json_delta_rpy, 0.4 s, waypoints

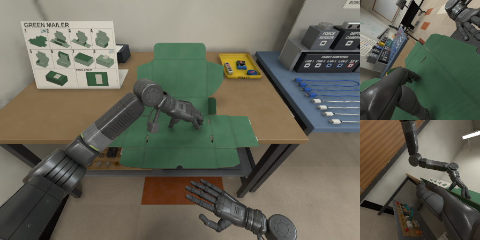R 315 -76 663, 29 65 -70, 29 64 71, 43, tips 56 91 68, 27 145 95, 5 153 102, -18 144 98, -39 125 84. L 570 -18 795, 27 -3 -96, 2 100 -3, 94, tips 13 9 124, 20 -100 126, 4 -101 125, -13 -102 122, -28 -100 104. Base. Head 0 37. Camera 160 -1 1261, 69 0 -73, 0 -100 0

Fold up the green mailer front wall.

{"right": {"position": {"x": 49.0, "y": 48.1, "z": 8.0}, "rotation": {"roll": -0.4, "pitch": 0.1, "yaw": 0.0}, "thumb": {"thumb_x": -0.5, "thumb_y": 0.0, "thumb_z": 0.0}, "index": {"index_x": 0.5, "index_y": 1.3, "index_z": -1.9}, "middle": {"middle_x": -0.1, "middle_y": -0.1, "middle_z": 0.1}, "ring": {"ring_x": -0.1, "ring_y": 0.8, "ring_z": -0.8}, "little": {"little_x": 0.0, "little_y": 0.2, "little_z": 0.0}}, "left": {"position": {"x": 0.5, "y": 1.9, "z": -7.9}, "rotation": {"roll": -0.2, "pitch": 0.3, "yaw": -0.1}, "grip": 0.96, "thumb": {"thumb_x": 4.1, "thumb_y": -1.9, "thumb_z": 1.0}, "index": {"index_x": 2.1, "index_y": -4.8, "index_z": -3.0}, "middle": {"middle_x": 0.0, "middle_y": 0.6, "middle_z": 0.0}, "little": {"little_x": -0.1, "little_y": -0.4, "little_z": 0.1}}, "base": {"forward": 0.0, "left": 0.1, "turn_left": 0.0}}
